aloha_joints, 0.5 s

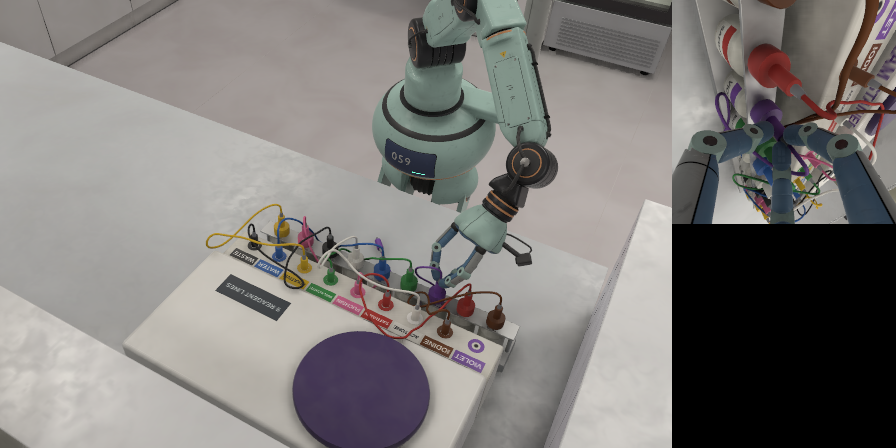R joints -39 37 84 -56 51 103, 578 283 136, 57 -31 -76, 67 -36 65, 10, tips 0 -19 147, 9 3 145, -9 3 145. Torso joints 298. Base. Camera 1347 487 1027, -62 -35 -70, -49 87 1
[-0.684, 0.641, 1.472, -0.976, 0.898, 1.790, 0.07, 0.000, -0.019, 0.147, 0.009, 0.003, 0.145, -0.009, 0.003, 0.145, 0.298, 0.000, 0.000, 0.000]

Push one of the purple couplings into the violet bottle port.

[-0.688, 0.635, 1.472, -0.970, 0.903, 1.784, 0.00, 0.000, -0.020, 0.147, -0.001, 0.001, 0.141, -0.002, -0.001, 0.141, 0.298, 0.000, 0.000, 0.000]
